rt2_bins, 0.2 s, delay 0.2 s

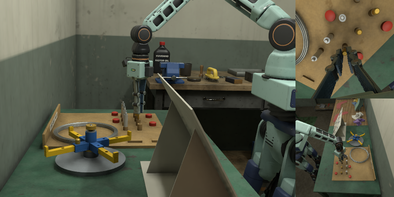R 518 -163 930, 0 0 -100, -59 -81 0, 13. Base. Camera 640 1147 1249, -11 -97 -21, -99 11 4

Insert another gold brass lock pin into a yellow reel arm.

0 137 144 139 128 128 128 241 128 128 128
